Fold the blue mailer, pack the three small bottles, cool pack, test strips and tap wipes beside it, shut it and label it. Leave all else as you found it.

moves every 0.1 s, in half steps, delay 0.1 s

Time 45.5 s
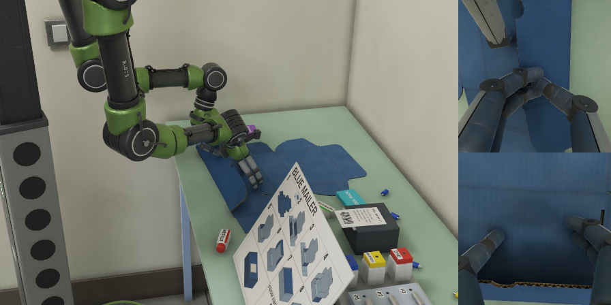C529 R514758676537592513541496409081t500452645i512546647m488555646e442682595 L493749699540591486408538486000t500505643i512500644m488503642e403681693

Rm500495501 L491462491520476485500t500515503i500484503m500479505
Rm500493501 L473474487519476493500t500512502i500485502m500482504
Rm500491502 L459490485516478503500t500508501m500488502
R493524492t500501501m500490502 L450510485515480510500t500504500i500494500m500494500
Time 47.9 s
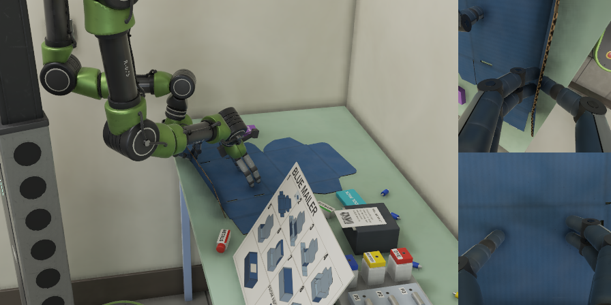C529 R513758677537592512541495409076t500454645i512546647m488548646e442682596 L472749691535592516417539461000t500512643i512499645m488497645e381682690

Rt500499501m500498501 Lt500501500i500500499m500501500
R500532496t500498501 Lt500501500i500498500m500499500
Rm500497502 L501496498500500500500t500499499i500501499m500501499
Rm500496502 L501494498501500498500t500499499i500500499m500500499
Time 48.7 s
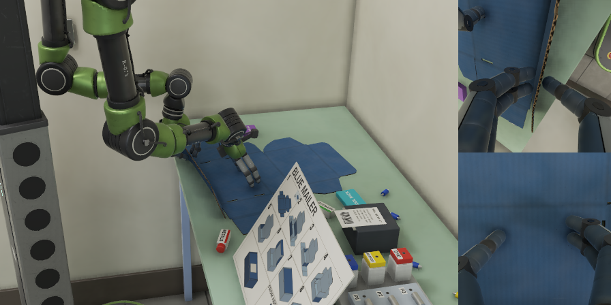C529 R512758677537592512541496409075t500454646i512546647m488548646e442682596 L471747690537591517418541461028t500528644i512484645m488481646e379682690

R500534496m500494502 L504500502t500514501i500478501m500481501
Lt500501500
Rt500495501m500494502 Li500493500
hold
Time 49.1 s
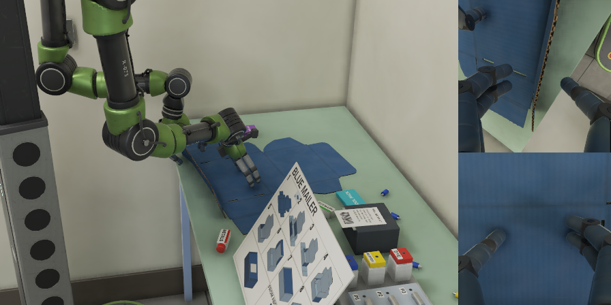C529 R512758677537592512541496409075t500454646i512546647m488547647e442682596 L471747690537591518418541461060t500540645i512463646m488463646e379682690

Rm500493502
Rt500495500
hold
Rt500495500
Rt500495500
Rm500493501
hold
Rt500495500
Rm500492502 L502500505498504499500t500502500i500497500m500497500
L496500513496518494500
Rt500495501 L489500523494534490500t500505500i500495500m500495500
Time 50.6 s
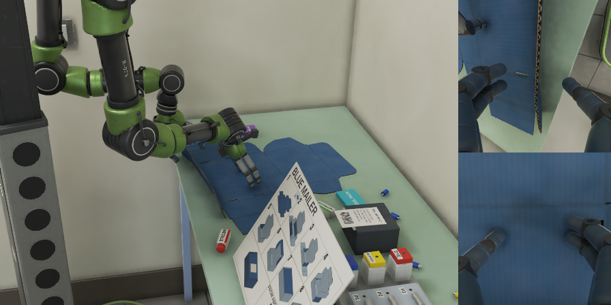C529 R513758677537592512541495409076t500453645i512546647m488547646e442682596 L468746694547588502414546481072t500545645i512456646m488456647e371681688

L480500533494554484500t500504500i500495500m500495500
L480500533496554485500t500504500i500495500m500495500
Rm500491502 L483500532497554483500t500504500i500495500m500495500
L485500531497554483500t500505500i500495500m500495500
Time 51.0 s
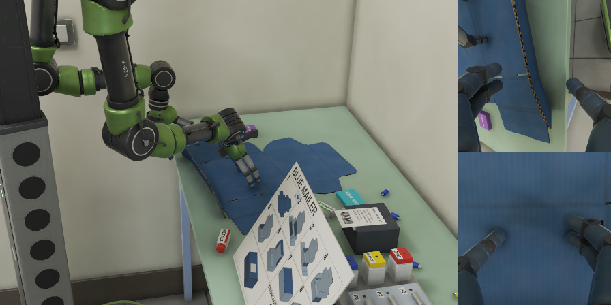C529 R513758677537592512541495409076t500453645i512546647m488547646e442682596 L464746698553583484416554505082t500550645i512451646m488451647e368680683

Rt500494501 L488502530499554484500t500505500i500495500m500495500
L492504530501554485500t500505500i500496500m500496500
L500504527501554485500t500505500i500496500m500496500
Rt500494500 L509506527502552483500t500505500i500495500m500495500
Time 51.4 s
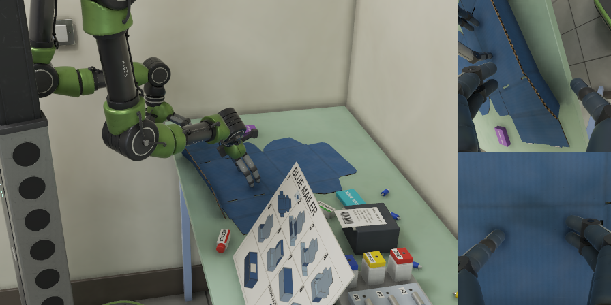C529 R513758677537592512541495409076t500453646i512546647m488546647e442682596 L462746702553578467427562528093t500556645i512445647m488445647e369680680

L524506525502550483500t500505500i500495500m500495500
Rm500491501 L536506522502546483500t500503500
L553506519502542483500
L566504516499536484500
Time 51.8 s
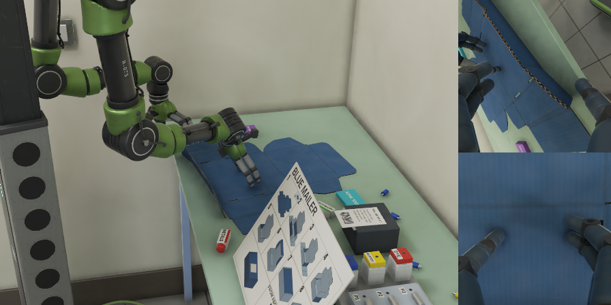C529 R513758677537592512541495409076t500453646i512546647m488546647e442682596 L465746705549573453444568547103t500561645i512441647m488441647e376681682

L571494514498530486500
L571484510499528488500t500495500i500504500m500504500
L569480500499526488500t500493501i500504501
L564480486497528488500t500486501i500510501m500509501
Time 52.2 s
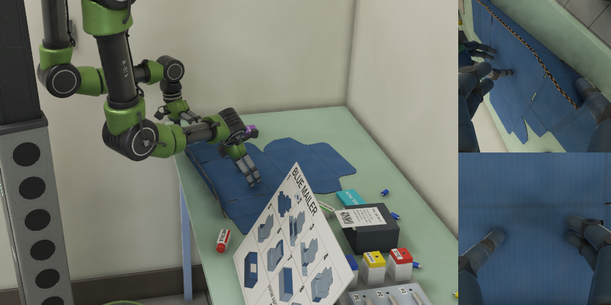C529 R513758677537592512541495409076t500453645i512546647m488546646e442682596 L475745707546569444458572555100t500560645i512442647m488442647e385682688

L556484471494530484500t500477501i500516501m500515501
L545488457492532480500
L530500448491534478500t500489500i500510500m500510500
L517510442492536476500t500490497i500511498m500511498
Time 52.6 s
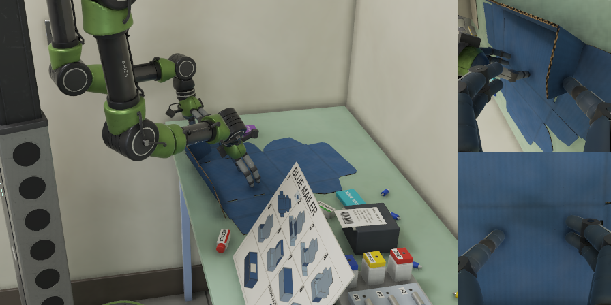C529 R513758677537592512541495409076t500453645i512546647m488546646e442682596 L483742701541563435475577559066t500540646i512457648m488456648e389682690

L503522439494538475500t500504499i500501499m500502499
Rt500495500 L494528439497534479500t500501499i500502499m500503499
L486534442495524491500t500503501
L484534450495514502500i500501500m500501500
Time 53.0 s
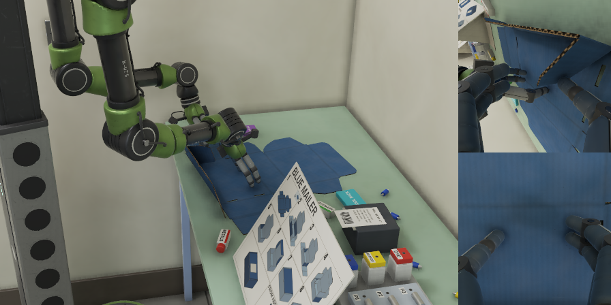C529 R513758677537592512541495409076t500453645i512546647m488546646e442682596 L483745691535557425497580559060t500539645i512462646m488462646e388682689

L486526464494508508500
Rt500495501 L494512486495506506500t500499500m500501500
Rm500491502 L512494517500508500500t500495499i500504500m500504500
L529480545507508495500t500489498i500508499m500508499
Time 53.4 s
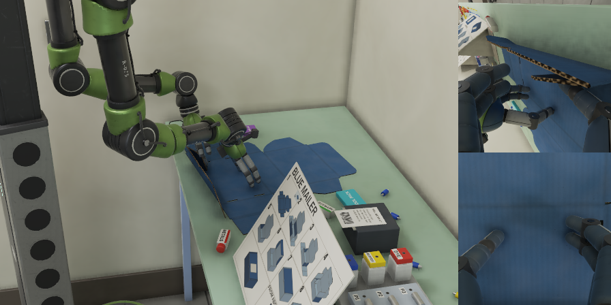C529 R513758677537592512541495409076t500453645i512546647m488546646e442682596 L481748686529555422498582557059t500539646i512462646m488462646e388682690

L550474573513500500500t500483496i500513498m500513498
Rt500495501 L555476593516492508500t500487498
L549480610520484518500t500505502i500498501m500498501
L542486620523480522500t500505503i500499502m500498502
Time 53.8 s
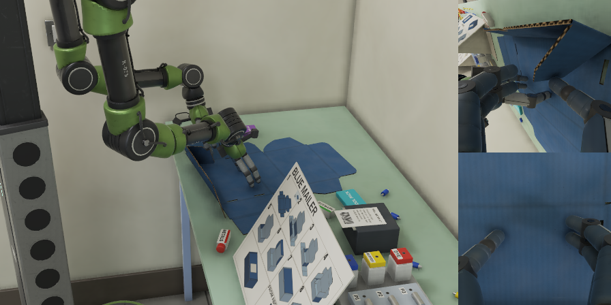C529 R513758677537592512541495409076t500453646i512546647m488547647e442682596 L488744697529561426497578563032t500523643i512474645m488474645e397682694

L546500622527478522500
Rt500495500 L557512618532480517500t500496500i500504500m500504500
L571528612537484511500t500495500i500505500m500505500
L580538605539488506500t500495500i500505500m500510500
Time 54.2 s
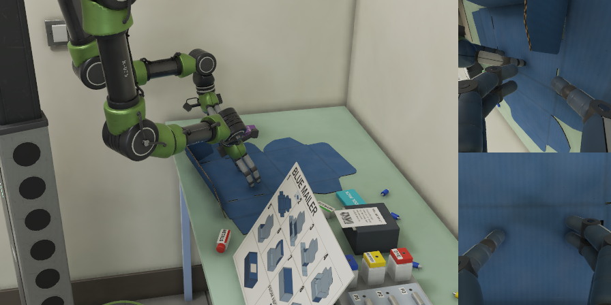C529 R513758677537592512541495409076t500453646i512546647m488546647e442682596 L495745716530574439482567572038t500528645i512473647m488473647e408680700

L586544594540492499500t500495500i500505500m500505500
Rm500490501 L579544580537496498500t500495500i500505500m500505500
L555532553526498497500t500495500i500505500m500503500
L531518528t500496499i500503499m500504499
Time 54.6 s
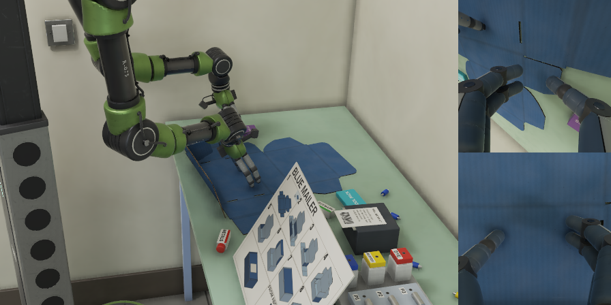C529 R513758677537592512541495409076t500453645i512546647m488546646e442682596 L508751731531585457478551583025t500522645i512479647m488479647e420676705

Lt500499500i500501500m500501500
Lt500496499i500503499m500503499
Lt500500501i500500501m500500501
Rm500490502 Lt500498500i500502500m500502500
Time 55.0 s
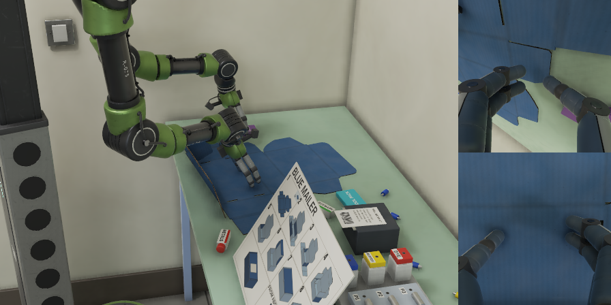C529 R513758677537592512541495409076t500453645i512546647m488546646e442682596 L510752734532586461478547585019t500518645i512482647m488482647e421675705

Lt500502500i500500501m500499500
Lt500501500
L502504501m500499500
hold
hold
Rt500496501
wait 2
L504518497502500501500
L505532494
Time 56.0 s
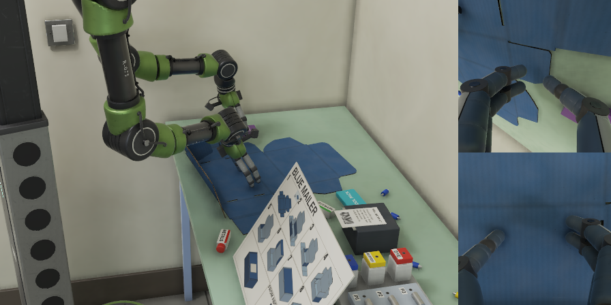C529 R513758677537592512541495409076t500453646i512546647m488547647e442682596 L510753733532586461478547585020t500519645i512482647m488482646e421675705

L505536494
L506528496
Rm500489501 L506518496
L505510494
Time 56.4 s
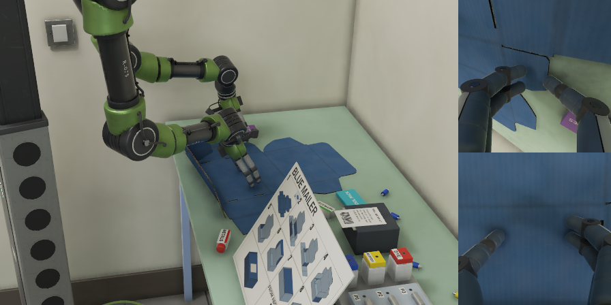C529 R513758677537592512541495409076t500453646i512546647m488547647e442682596 L510758732532586461478546586019t500518645i512482647m488482646e422675705

L506506487499500502500
L508506484
L509506482t500501501
L509506482
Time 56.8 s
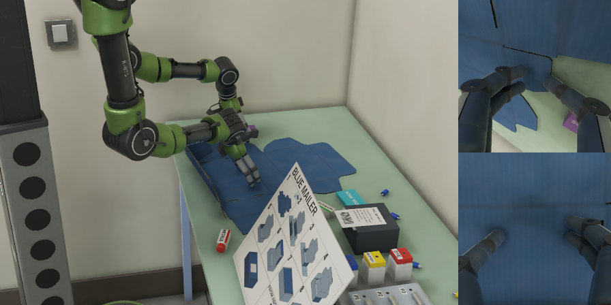C529 R513758677537592512541495409076t500453646i512546647m488547646e442682596 L511757731532587462478546586021t500520645i512482647m488482646e423675705

Rt500495500 L508506484
Rm500488501 L507504486t500497500
Rt500494500 L508502488
Rm500487501 L507498490t500494499
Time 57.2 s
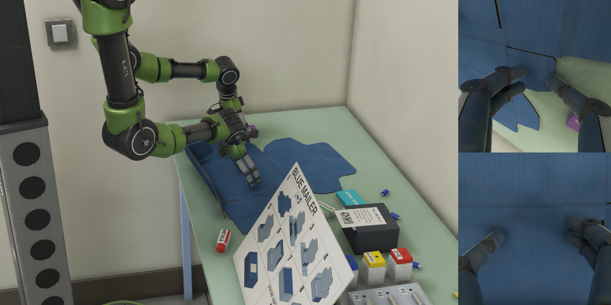C529 R513758677537592512541495409076t500453645i512546647m488547646e442682596 L511756730531587463477545586026t500525647i512482647m488482646e422675704

L507490490t500492498
L507478490498500499500t500490498
L509466486t500487497
L509460482t500486497
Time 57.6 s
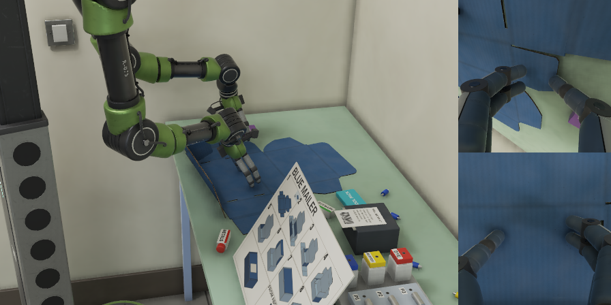C529 R513758677537592512541495409076t500453645i512546647m488547646e442682596 L511754730531587463477545586028t500527647i512482647m488482646e422675704

L511458477t500485496
L514458471t500483496
L515462465t500483495
L517468459t500484495
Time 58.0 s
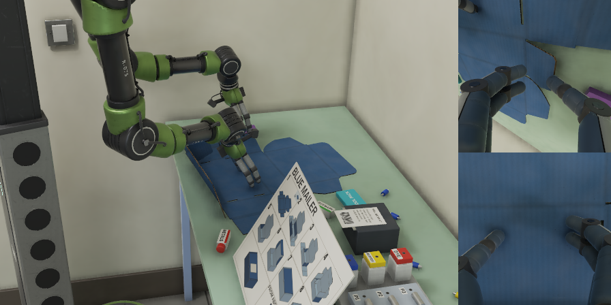C529 R513758677537592512541495409076t500453645i512546647m488547646e442682596 L512745727532588464477544587021t500520645i512482647m488482646e420676702

Rm500487502 L517484455t500487496
L518500453t500494499
Rt500495501 L520508445t500501501
L523514433t500506504
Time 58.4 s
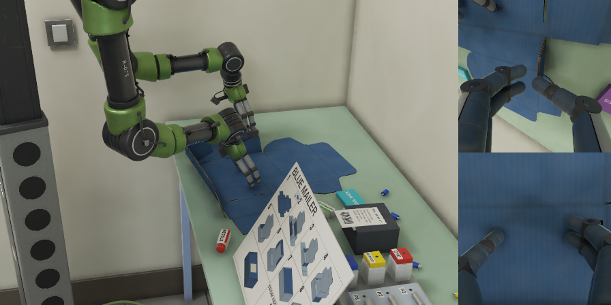C529 R513758677537592511541495409076t500452645i512546647m488546647e442682596 L515742720532587463478545586004t500503639i512482647m488482646e421676700

L527522426t500512505
Rm500488501 L526530422t500516507
Rt500496501 L525540425t500520508
L523548433t500523508
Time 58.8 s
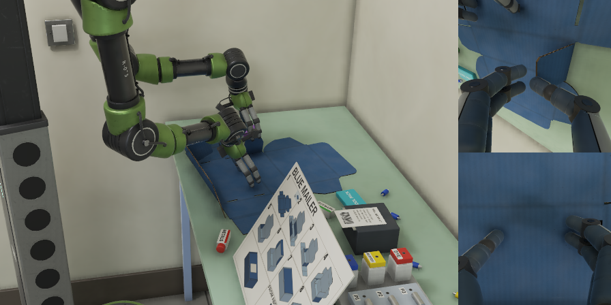C529 R513758676537592512541495409077t500452646i512546647m488545647e442682596 L520744708532587462478546586005t500504640i512482647m488482646e423676697

L519556447t500524508
Rm500489501 L518552458498500499500t500513503
Rt500497500 L511542472496500498500t500506501
Lt500502500
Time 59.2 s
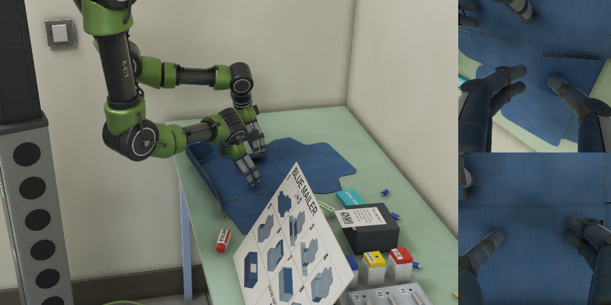C529 R513758677537592512541495409076t500452646i512546647m488546647e442682596 L522753700532587462478546586029t500528648i512482647m488482646e426675695

L498488508t500498499
L490456531499502502500t500496499
L480436559t500495499
Rt500497501m500489501 L474432583502500501500t500495499
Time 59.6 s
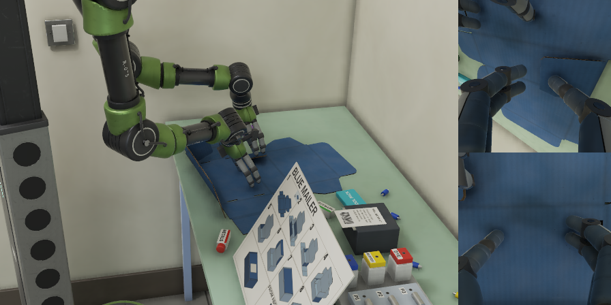C529 R513758677537592511541495409076t500452645i512546647m488546646e442682596 L521748703532586461478547586026t500525647i512482647m488482646e424675696

L466444594503500499500t500495499
L461458599504500497500
Rt500497501 L450476596
L436494587
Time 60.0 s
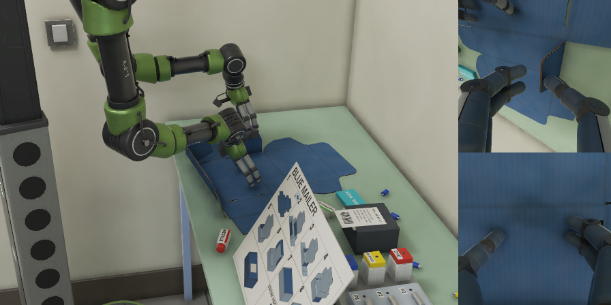C529 R513758677537592512541495409076t500453646i512546647m488546646e442682596 L514740718533587462479546586021t500520646i512482647m488482646e419677699

L422508580499502502500
Rt500497500 L412520573
L405530568
L403540564499500502500
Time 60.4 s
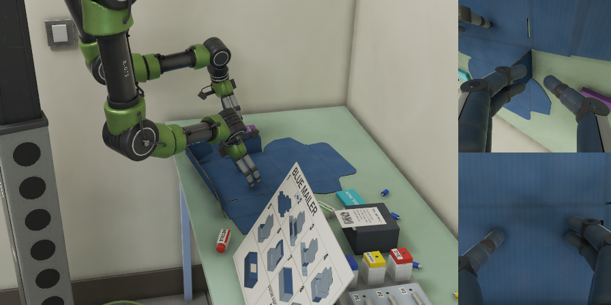C529 R513758677537592512541495409076t500452645i512546647m488546646e442682596 L501741731532587462479546586021t500520646i512482647m488482646e410679700

L401546559
Rt500498501 L403550555
L405554550499498502500
L415552543
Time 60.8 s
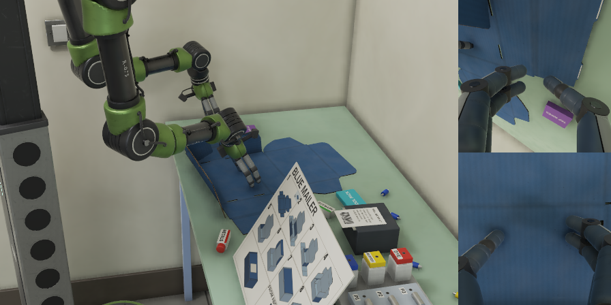C529 R513758677537592512541495409076t500453645i512546647m488546646e442682596 L486748739532586461479546586021t500520646i512482647m488482646e403681699

L441540530
L470524517
hold
L498504504
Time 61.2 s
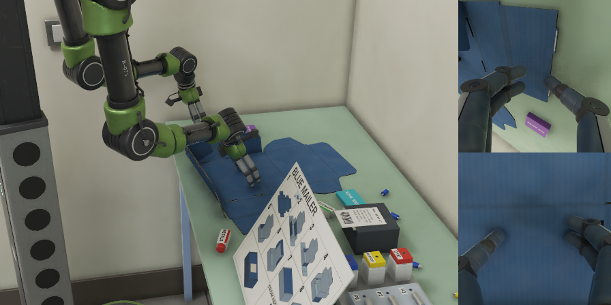C529 R513758677537592512541495409076t500453645i512546647m488547646e442682596 L477753743532586461478547586021t500520646i512482647m488482646e398682697

hold
Rm500488502
L504510502
L504522500
Rm500487501 L505530498
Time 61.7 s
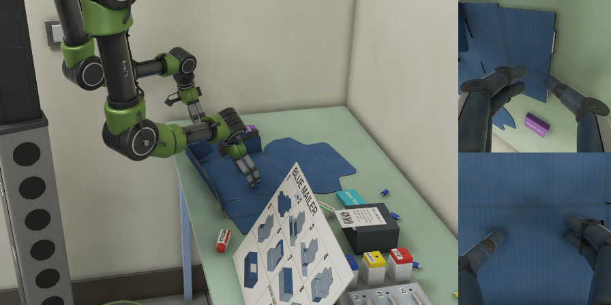C529 R513758677537592512541495409076t500453645i512546647m488547647e442682596 L476754743532587461478546586021t500520646i512482647m488482646e398682697

L505530498502500501500
Rt500497501 L506522496
L507514495
L508510488
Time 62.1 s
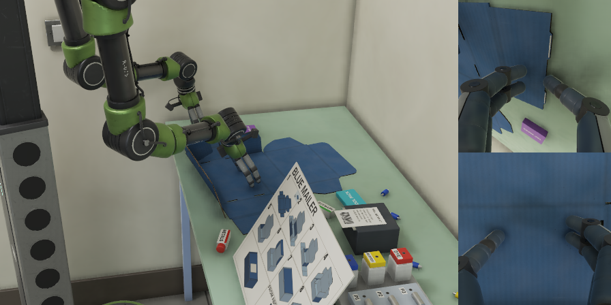C529 R513758677537592512541495409076t500453646i512546647m488546647e442682596 L477758743532587462478546586019t500518645i512482647m488482646e398682697

L509508482
L510506480497500501500
L510506480
L509506482
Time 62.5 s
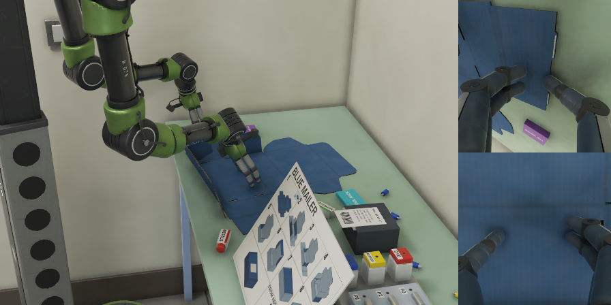C529 R513758677537592512541495409076t500453646i512546647m488547647e442682596 L478757741532587463478545586021t500520645i512482647m488482646e398682697

L508506484
Rm500486501 L509504486
Rt500496500 L508500488t500495499
L507496490t500493499
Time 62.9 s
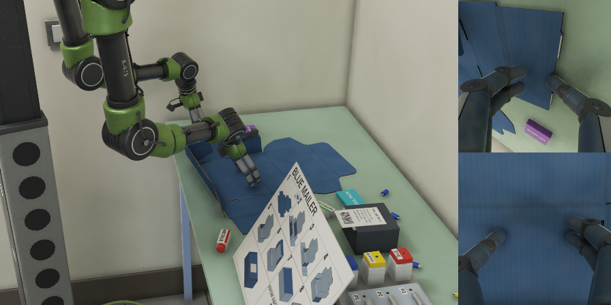C529 R513758677537592512541495409076t500454646i512546647m488547647e442682596 L478757740531587463477545586026t500525646i512482647m488482646e398682696

L507490490
Rm500485501 L507482490t500489498
L508476488t500487497
Rt500496501 L509472486498500499500t500485496
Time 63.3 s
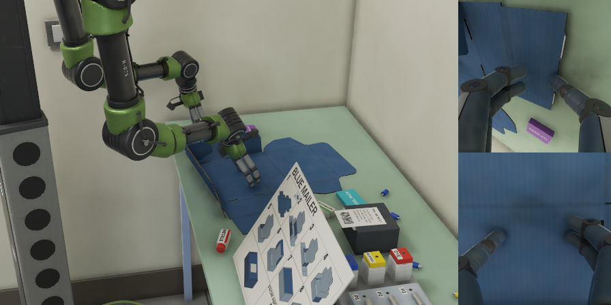C529 R513758677537592511541495409076t500453645i512546647m488547647e442682596 L478754740531587462477545586028t500527647i512482647m488482646e397682696

L510470483t500484496
L510468478t500483495
Rm500485500 L512468475t500482495
Rt500495501 L513470468t500482495
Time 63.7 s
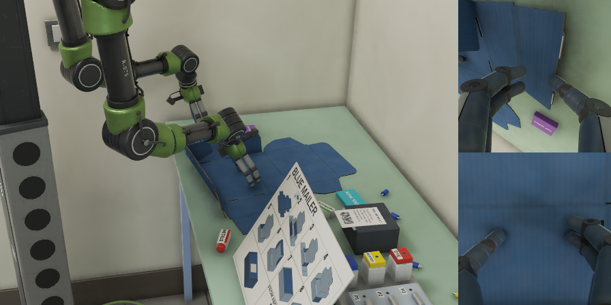C529 R513758677537592512541495409076t500453645i512546647m488547647e442682596 L478749739531588464477544587025t500524646i512482647m488482646e396682695

Rm500484500 L515472463t500483495
L516480457t500485496
L516494457
L516504452t500496500
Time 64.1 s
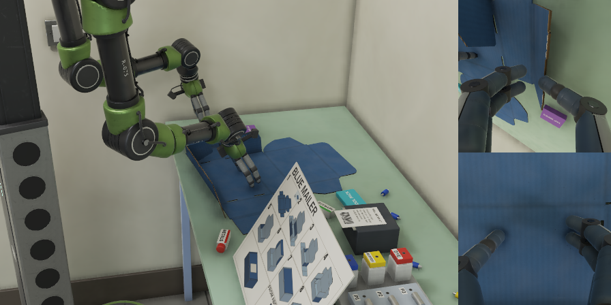C529 R513758677537592512541495409076t500453646i512546647m488546646e442682596 L481743734532588464477544587009t500508642i512482647m488482646e395682694

Rt500496500 L517510446496502500500t500502502
L514516451t500508504
Rt500497500 L508522469500502500500t500512505
Rm500486501 L500530496504500502500t500513506i500503499m500503500
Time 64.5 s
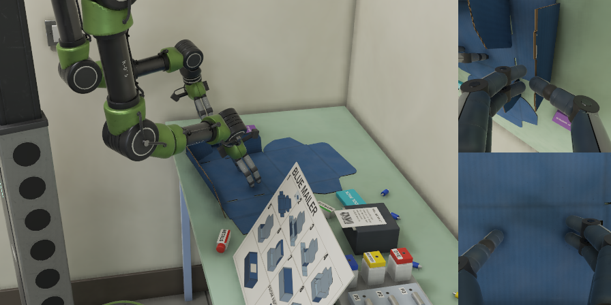C529 R513758676537592512541495409077t500451645i512546647m488545646e442682596 L483742727532587462478545586003t500502639i512482647m488482646e394682693

Rt500498501 L490542520508496502500t500516508
L488548530510496503500t500514508i500505500m500504501
Rt500499501m500487502 L488552525510498503500t500514508i500502500m500501500
L490550515t500510507i500508498m500506498
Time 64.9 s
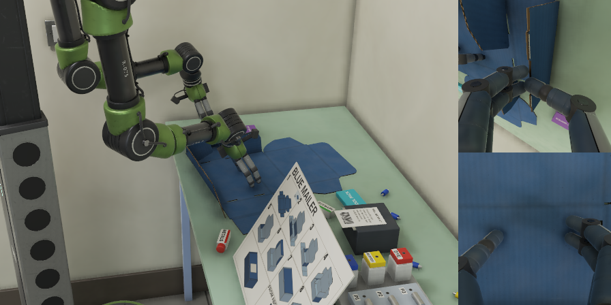C529 R513758676537592512541495409077t500452646i512546647m488545646e442682596 L483745730533588467477542588000t500494635i512483647m488485647e394682693

Lt500504505i500517493m500515494
L494540499503500504500t500500502i500524489m500523490
Lt500502504
Rt500498500 Lt500502504i500518492m500516493
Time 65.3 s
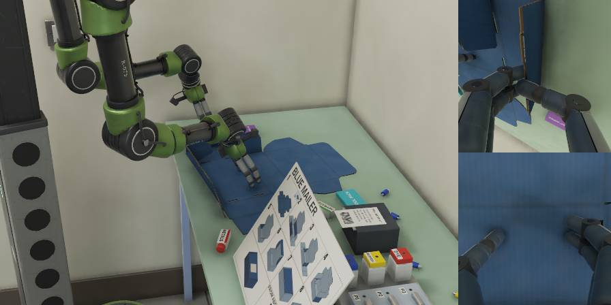C529 R513758677537592512541495409076t500453646i512546647m488546647e442682596 L481748732533589468477540589000t500489632i512493643m488493643e393682692

Lt500499502m500512495
R502502501500500500500m500486501 L502502501500500500500t500518513i500495504m500496504
Lt500515513i500498504m500498504
Rt500499501 Li500500502m500501502
